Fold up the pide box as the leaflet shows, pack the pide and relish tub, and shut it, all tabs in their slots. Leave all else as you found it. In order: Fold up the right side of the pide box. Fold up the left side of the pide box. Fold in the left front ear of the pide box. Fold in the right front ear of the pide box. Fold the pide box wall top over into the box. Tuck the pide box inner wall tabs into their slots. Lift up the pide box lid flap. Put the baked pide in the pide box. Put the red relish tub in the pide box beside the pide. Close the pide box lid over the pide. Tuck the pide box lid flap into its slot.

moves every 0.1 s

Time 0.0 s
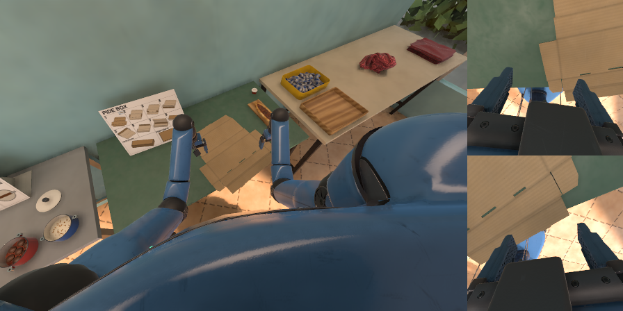C562 R553687369500600500595500532094e551646291 L454675347500600500595500532094e450640271

hold
L491497503503500501500
L477492507508500503500
L468490510511500504500
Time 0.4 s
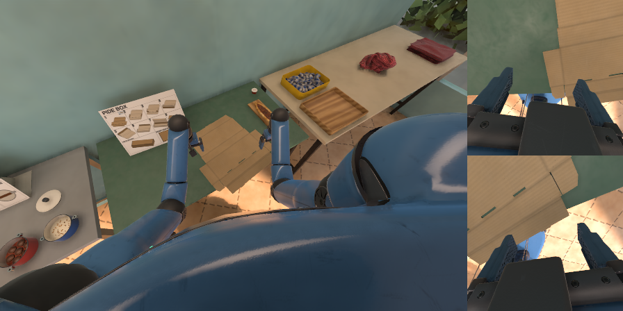C562 R552688369500600500595500532094e550646291 L447672349497600508595500532094e448641270

L464490511512499504500
L464490511512499504500
L465490510512500504500
L465490510512500504500
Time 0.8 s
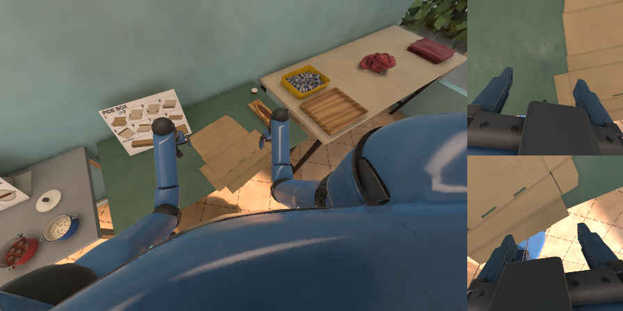C562 R553687369500600500595500532094e551646291 L431668354491596526595500532094e444643266

L464490510512500504500
L464490509512500504500
L464489509512500504500
L464489510512499504500
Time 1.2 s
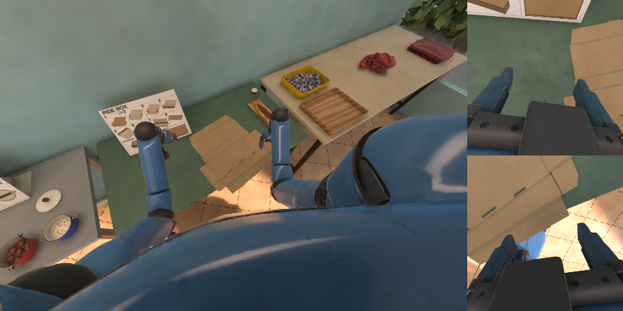C562 R553687369500600500595500532094e551646291 L415663358486589543595499532094e440644262

L464489510511499505500
L465488510511500505500
L467488510512500504500
L468488510512499504500
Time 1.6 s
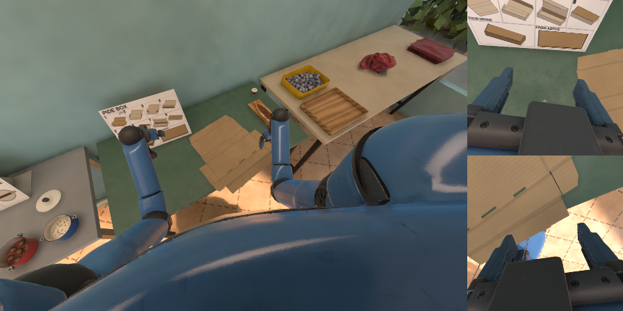C562 R553688369500600500595500532094e551646291 L399658363480579558594500533094e436644260

L468488509512499504500
L476491506509500503500
L490496501
hold
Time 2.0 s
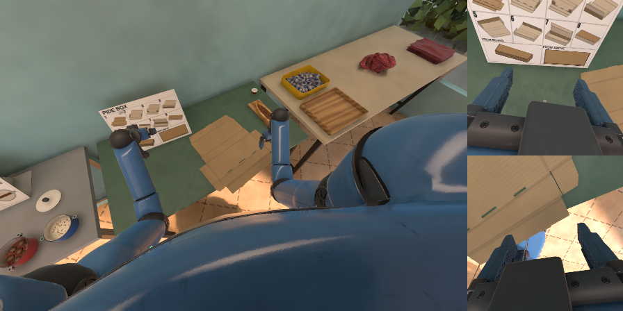C562 R553687369500600500595500532094e551646291 L391655365477572565594500533094e434644259

hold
hold
L500500500
hold
B500496503
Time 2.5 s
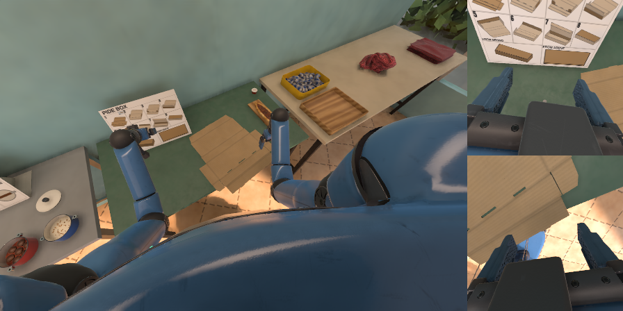C562 R553687369500600500595500532094e550646291 L391655365477572565594500533094e434644259

B500488507
B500480511
B500473515
B500467519
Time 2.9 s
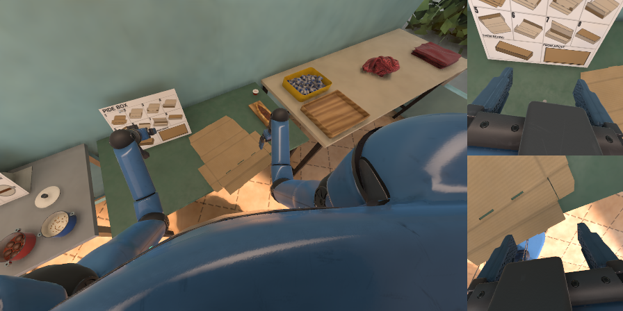C562 R553687369500600500595500532094e552646291 L392655365478572565594500533094e435644260

B500461523
B500455526
B501451529
B501448531
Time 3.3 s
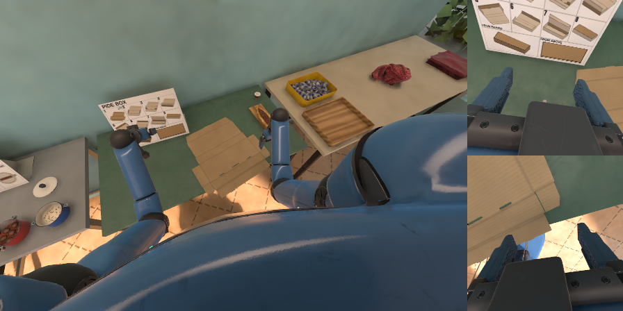C562 R553687369500600500595500532094e551646291 L391655365477572565594500533094e434644260

B501445533
B501443533
B501442534
B501442534
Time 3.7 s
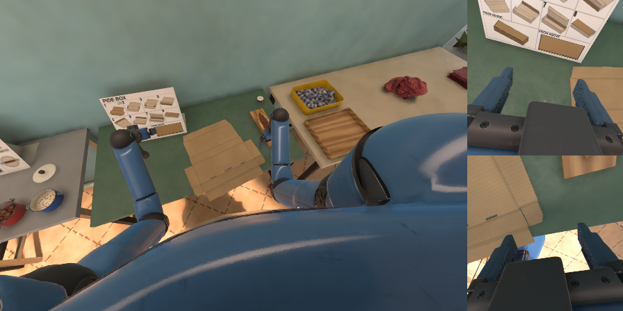C562 R553687369500600500595500532094e550646291 L391655365477572565594500533094e434644259

B501443533
B501446532
B501449530
B501454527
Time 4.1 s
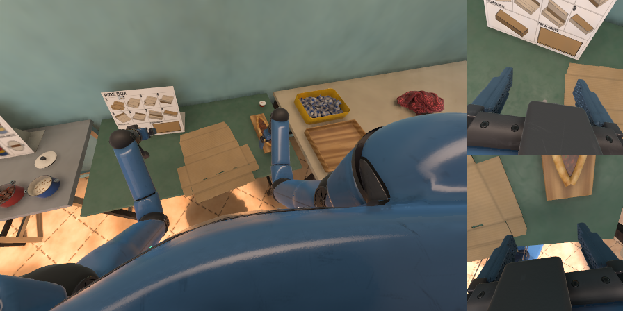C562 R552688369500600500595500532094e550646291 L391655365477572565594500533094e434644259

B500459524
L498500500 B500465521
B500471518
B500477514
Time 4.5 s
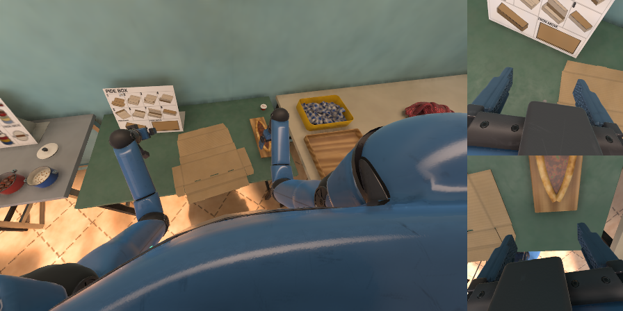C562 R552688369500600500595500532094e550646291 L391655365477572565594500533094e433644259

B500485509
B500493504
hold
hold
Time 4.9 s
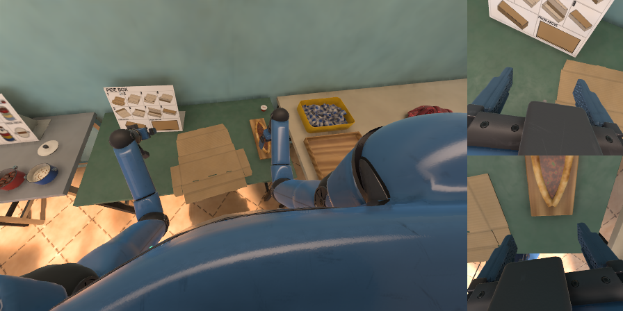C562 R552688369500600500595500532094e550646291 L391655365477572565594500533094e433644259

hold
hold
hold
hold
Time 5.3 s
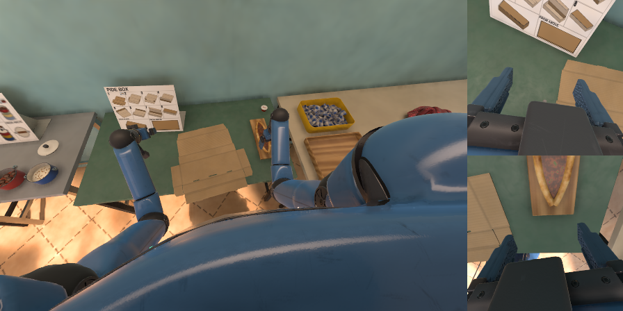C562 R553687369500600500595500532094e551646291 L391655365477572565594500533094e434644259

hold
hold
R498499499 L500501498499500500500
R490497499 L506506492494500498500
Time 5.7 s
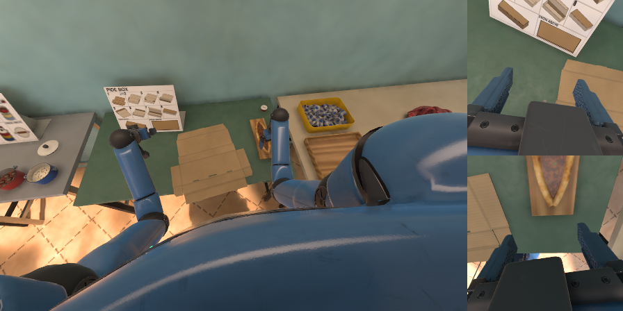C562 R552687369500600500595500532094e551646291 L391655365477573565594500533094e434644259

R482496498 L514512486489501496500
R478496498 L516515482487501496500
R477495499 L516516480487500496500
R478494498 L515516479487500495500
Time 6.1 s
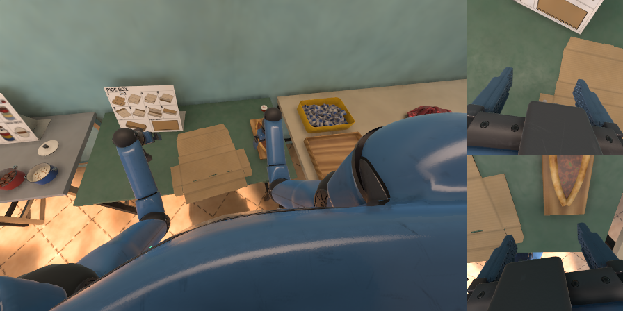C562 R543686368500600500595500532094e548646291 L398662357482585550595500532094e435644259

R479493497500501500500 L514517479486501495500
R479494497 L515516480486501496500
R478495498 L516515481487501496500
R478495498 L516515480487501495500
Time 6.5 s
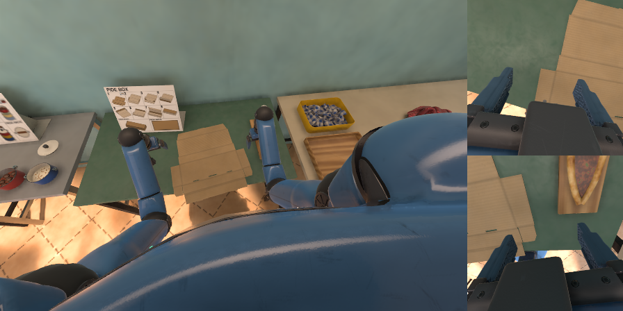C562 R534683367501600500595499531094e545646291 L405669348489594532595500531094e436644260

R479494497 L515515480486500495500
R478494498 L516515480486500496500
R477494499 L516515480486501496500
R478494499 L515514480487501495500
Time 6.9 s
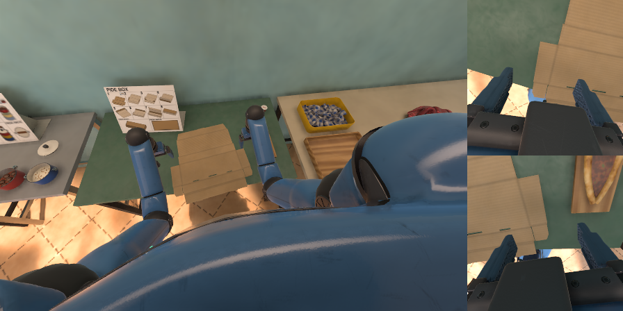C562 R523681366501600500595499531094e542645292 L412676339496599512595500530094e437644260

R480495498500501500500 L513512481488501496500
R488497498 L508508488492500498500
L503502496497500499500
hold
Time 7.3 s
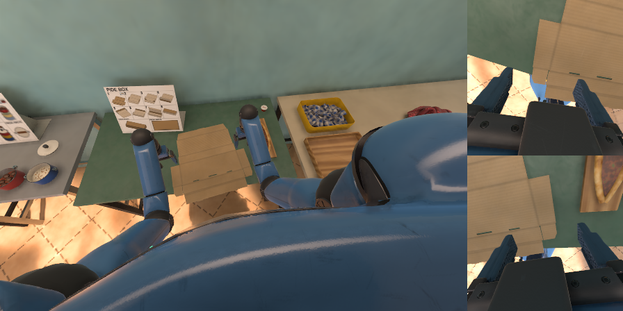C562 R518679365501600500595499530094e540645293 L416680334500600500595500530094e438644261

hold
hold
L500500500
R500502500 L500502500
